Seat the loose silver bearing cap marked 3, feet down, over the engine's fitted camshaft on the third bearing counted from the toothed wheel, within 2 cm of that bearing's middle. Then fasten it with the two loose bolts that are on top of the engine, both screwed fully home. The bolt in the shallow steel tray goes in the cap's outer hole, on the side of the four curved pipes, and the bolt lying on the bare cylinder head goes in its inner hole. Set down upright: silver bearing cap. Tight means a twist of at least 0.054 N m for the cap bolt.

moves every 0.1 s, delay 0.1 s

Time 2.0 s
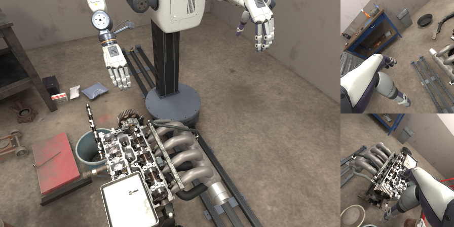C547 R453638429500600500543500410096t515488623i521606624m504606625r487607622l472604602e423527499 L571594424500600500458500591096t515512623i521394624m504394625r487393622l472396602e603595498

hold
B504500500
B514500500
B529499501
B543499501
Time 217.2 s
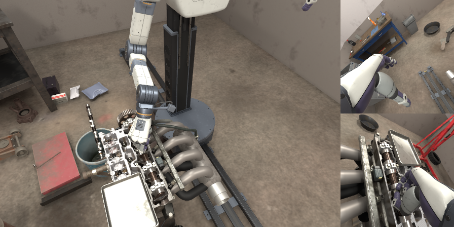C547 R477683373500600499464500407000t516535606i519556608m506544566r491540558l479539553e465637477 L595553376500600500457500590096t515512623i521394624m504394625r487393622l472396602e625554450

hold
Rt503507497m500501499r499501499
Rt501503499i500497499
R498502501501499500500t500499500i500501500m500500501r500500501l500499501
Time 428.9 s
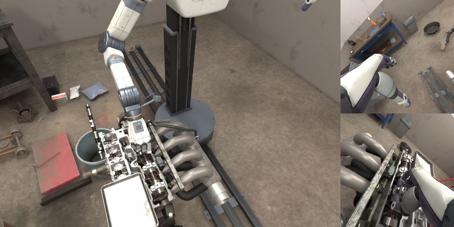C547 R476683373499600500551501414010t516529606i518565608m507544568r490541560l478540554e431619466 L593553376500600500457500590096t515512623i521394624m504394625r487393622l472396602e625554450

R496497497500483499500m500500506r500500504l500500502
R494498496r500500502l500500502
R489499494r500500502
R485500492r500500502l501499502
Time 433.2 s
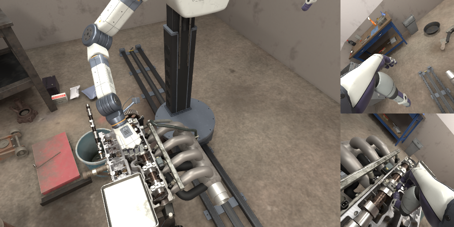C547 R468684368506600493563491423001t518534606i519556607m507544563r490541557l479540552e425612462 L594553376500600500457500590096t515512623i521394624m504394625r487393622l472396602e625554450

R500502501500514500500
R500502501500518500500
R500502501500519500500r500501499
R500502500500519500500
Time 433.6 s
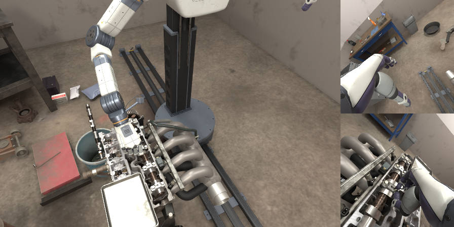C547 R468684368504600492547491412001t516534607i519556607m507545563r490542557l478541551e430618469 L594553376500600500457500590096t515512623i521394624m504394625r487393622l472396602e625554450

R500502500500520500500
R500502500500520500500
R500502501500520500500i503484490r500501499
R500502501500520500500
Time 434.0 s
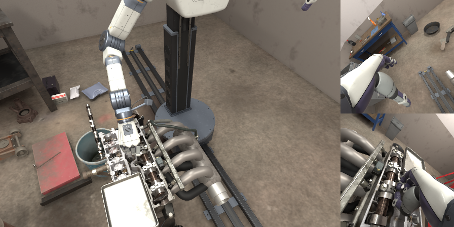C547 R467684369502600491521491403000t515536606i519555607m507545563r490542556l478541551e442627475 L594553376500600500457500590096t515512623i521394624m504394625r487393622l472396602e625554450

R500502501500519500500
R500503501500513500500
hold
R500503500t506517490
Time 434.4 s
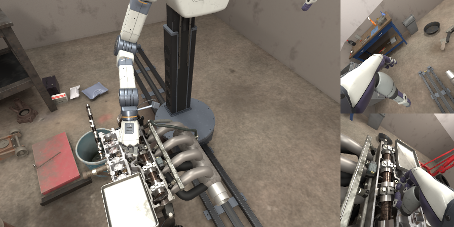C547 R467684369501600491500491400000t514535606i519555608m507545563r490543556l478541551e451632478 L594553376500600500457500590096t515512623i521394624m504394625r487393622l472396602e625554450

hold
Rt505513493i502488492
Rt502504498i501495498
R501502500t500499500i500501500
R501501500t499496501i499503500
R501501500500498500500t499494501i499506500
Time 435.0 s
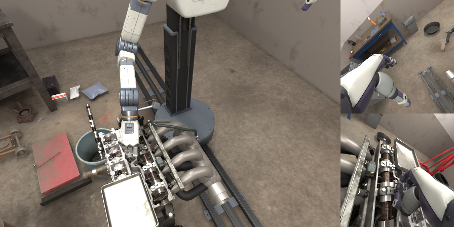C547 R467684369500600491500491400001t514534606i519556608m507545563r490543556l478541551e451632478 L594553376500600500457500590096t515512623i521394624m504394625r487393622l472396602e625554450

R500500500500493500500t502493501i499508500m500499505r500498504l500500503
R499501501500487501500t503494501i499505500m500499506l500499503
R499501500500484500500t504496501m500500506r500498507l501498506
R500501500500482500500t503498501m499500506l500499503
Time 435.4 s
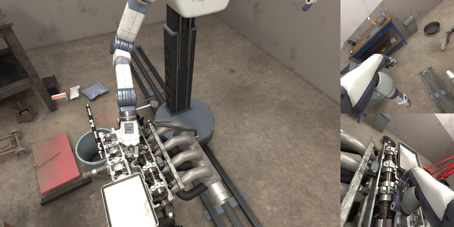C547 R467683369501600491516491402011t517528606i518563608m507544568r490541560l478540555e443628476 L594553376500600500457500590096t515512623i521394624m504394625r487393622l472396602e625554450

R500501499500482500500m499500505r500500504l500500503
R500501499500482500500t501499501m500499504r500500502l500500502
R500501500500482499500m500500502r500500502
R500501500500482499500r500500502
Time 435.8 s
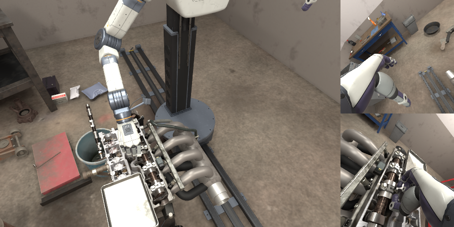C547 R468683368503600492541491409011t519527606i518563608m506543574r490541564l478540558e430618469 L594553376500600500457500590096t515512623i521394624m504394625r487393622l472396602e625554450

R500501500500482499500t500500501l500500501
R500501499500484500500
R500502499500490500500t500501500
R501503500
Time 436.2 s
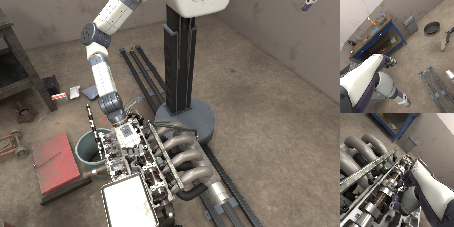C547 R468684368505600493559492420010t518528607i518563608m506544574r490541566l478540559e424611462 L594553376500600500457500590096t515512623i521394624m504394625r487393622l472396602e625554450

Rt499502499i500499500
Rt499504498i500497499m500500498r500500498l501500499
Rt500505498i501496499m500500497r500500497l501500497
R500502500m500500497
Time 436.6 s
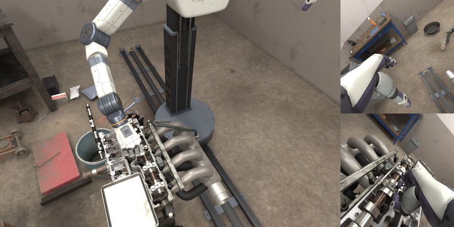C547 R468684368505600493560491420005t518532605i518560606m506543572r490541564l479540558e424611462 L594553376500600500457500590096t515512623i521394624m504394625r487393622l472396602e625554450

Rt500503501i500497502m500500502r500499502l500499502
Rt500502502i500497502
Rt500502501m500500503
Rt500498500i500496501
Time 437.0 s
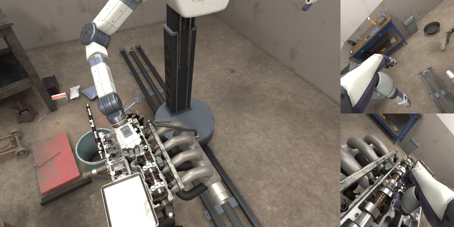C547 R468684368505600493560491420000t518535606i519557607m506543574r490540566l479539560e424611462 L594553376500600500457500590096t515512623i521394624m504394625r487393622l472396602e625554450

Rt500504498i500496498m500500499r500501499l500501499
Rt501511494i502491494m500500497r500500497l501500498
Rt502517491i503487491l501500497
Rt502515492m500500497r500500497l501501497
Rt502516491i503485491m500500497r500500497l501500497
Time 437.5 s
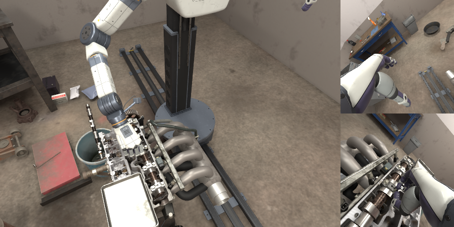C547 R468684368505600493560491420000t518535606i519556607m506543571r490540563l479539557e424611462 L594553376500600500457500590096t515512623i521394624m504394625r487393622l472396602e625554450

Rm500500497r500500497l500500498
Rm500500497r500500497l500500498
hold
Rm500500497r500501497l500501498
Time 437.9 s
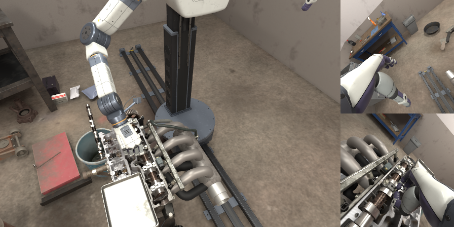C547 R468684368505600493560491420000t518535606i519556607m506543566r491540559l479540553e424611462 L594553376500600500457500590096t515512623i521394624m504394625r487393622l472396602e625554450

hold
Rm500500497l500501498
Rm500501498r499501498
hold
hold
Rm500501499r500502499l500501499
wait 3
R500502501500506500500
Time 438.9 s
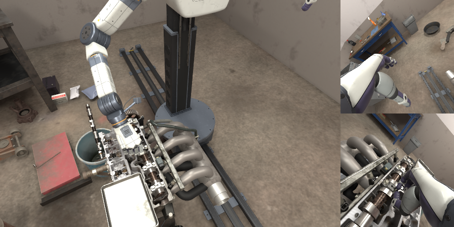C547 R468684368505600493560491420000t518535606i519556607m506545562r490543556l478542551e424611462 L594553376500600500457500590096t515512623i521394624m504394625r487393622l472396602e625554450

R500502501500512500500
R500502501500515500500
R500502501500516500500
R500502500500516500500
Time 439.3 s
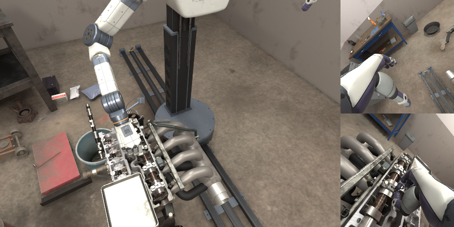C547 R468684368504600492546491412000t517536606i519556607m506545562r490543556l478542551e428616468 L594553376500600500457500590096t515512623i521394624m504394625r487393622l472396602e625554450

R499502500500517500500
R499502500500517500500
R500503500500517500500
R499503500500517500500
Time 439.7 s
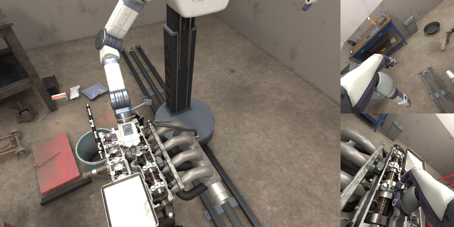C547 R467684369502600491525491404000t515536606i519556607m506545562r490543556l478542551e438625474 L594553376500600500457500590096t515512623i521394624m504394625r487393622l472396602e625554450

R500503501500517500500
R500503501500517500500
R501503501500515500500
R501503500500510500500
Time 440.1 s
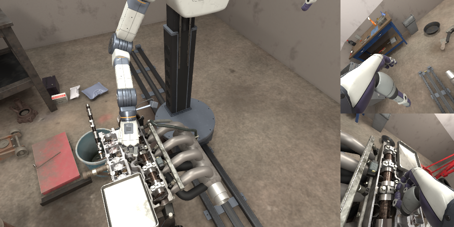C547 R467684369501600491502491400000t515536606i519555607m506545562r490543556l478542551e449631478 L594553376500600500457500590096t515512623i521394624m504394625r487393622l472396602e625554450

hold
hold
Rt505512494i503489493
Rt502504498i501496498
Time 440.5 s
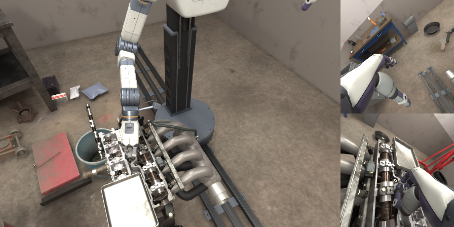C547 R467684369500600491497491400000t514536605i519555607m506545562r490543556l478542551e451632478 L594553376500600500457500590096t515512623i521394624m504394625r487393622l472396602e625554450

Rt500499500i500501500
Rt500496501i500503500
Rt500494502i499506500
R501502500t502492502i499509500m500499505r500498504l500499504
Rt504491503m500498507l500499503
Rt504492502i499503500m500499508r500498507l501498505
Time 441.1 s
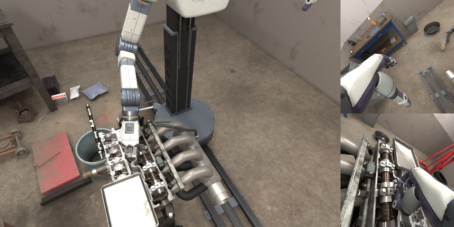C547 R467684369500600491497491400007t515531605i518563607m506544565r490542558l478541553e451632478 L594553376500600500457500590096t515512623i521394624m504394625r487393622l472396602e625554450

Rt504493502m500500506l500500503
Rm500500505r500500504l500501503
Rt502496503r500500502l500500502
Rt502497503r500500502
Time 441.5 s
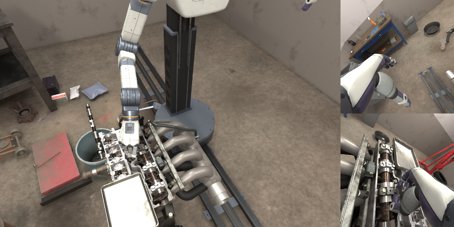C547 R467684369500600491497491400013t518526605i518565607m506543573r490541564l478541557e451632478 L594553376500600500457500590096t515512623i521394624m504394625r487393622l472396602e625554450

R500502501r500500502
R500499501l500500501
R500493501t501498502r500500501
R500483501500499500500t500499501
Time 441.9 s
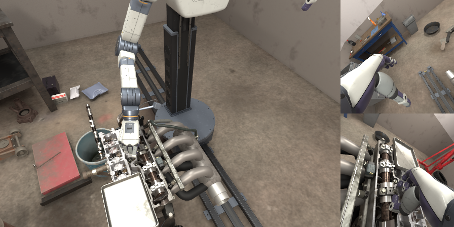C547 R467683369500600491497491400014t519525607i518565607m506543574r490541566l478540558e451632478 L594553376500600500457500590096t515512623i521394624m504394625r487393622l472396602e625554450

R501472503500497500500t499504499l501499501
R505463509501491501500
R509457516503486501500t499504499
R511454520504482501500
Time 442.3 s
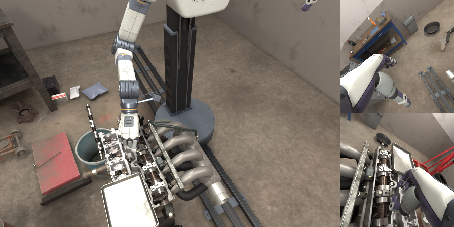C547 R469671372500600492505492400011t518528607i518565607m506543574r490540566l479539559e442628479 L594553376500600500457500590096t515512623i521394624m504394625r487393622l472396602e625554450

R511454521504481500500
R510456520504482500500
R510459518504483500500
R508469513503487500500
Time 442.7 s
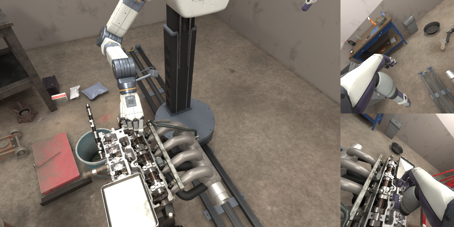C547 R473652380500600497530498405010t518529606i518565607m506543574r490540566l479539559e429618477 L594553376500600500457500590096t515512623i521394624m504394625r487393622l472396602e625554450

R505480508502492500500
R502491504
R500496501501499500500
hold
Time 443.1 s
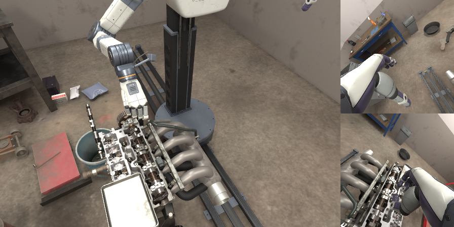C547 R475645383500600500540500408010t518529606i518565607m506543574r490540566l479539559e426615475 L594553376500600500457500590096t515512623i521394624m504394625r487393622l472396602e625554450

hold
hold
hold
hold
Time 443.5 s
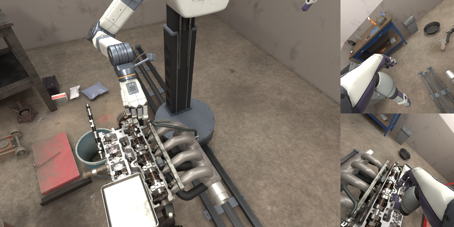C547 R475644383500600500540500408010t518529606i518565607m506543574r490540566l479539559e426615475 L594553376500600500457500590096t515512623i521394624m504394625r487393622l472396602e625554450

hold
hold
hold
hold
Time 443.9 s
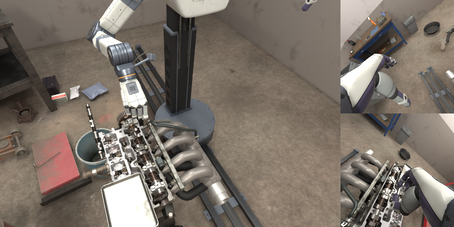C547 R475644383500600500540500408010t518529606i518565607m506543574r490540566l479539559e426615475 L594553376500600500457500590096t515512623i521394624m504394625r487393622l472396602e625554450

hold
hold
hold
hold
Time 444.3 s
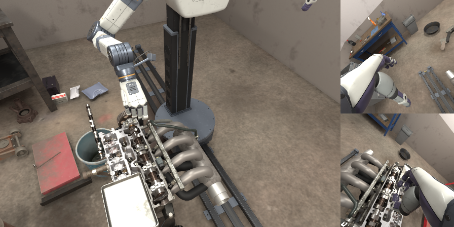C547 R475644383500600500540500408010t518529606i518565607m506543574r490540566l479539559e426615475 L594553376500600500457500590096t515512623i521394624m504394625r487393622l472396602e625554450

done
